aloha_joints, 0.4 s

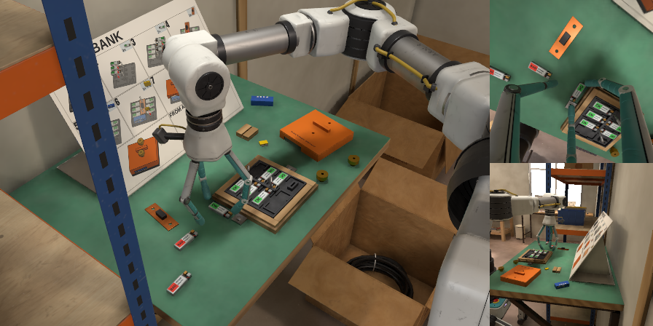R joints 93 40 -85 101 -90 94 -24, 504 -104 876, -4 0 -100, -8 -100 0, 64, tips 0 -38 199, 33 19 199, -33 19 199. Torso joints 272. Camera 94 429 1582, 40 -63 -66, -85 -53 -1
[1.631, 0.704, -1.489, 1.762, -1.566, 1.646, -0.428, 0.37, 0.000, -0.038, 0.199, 0.033, 0.019, 0.199, -0.033, 0.019, 0.199, 0.272]

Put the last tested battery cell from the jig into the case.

[1.627, 0.703, -1.491, 1.764, -1.569, 1.642, -0.425, 0.37, 0.000, -0.038, 0.199, 0.033, 0.019, 0.199, -0.033, 0.019, 0.199, 0.272]
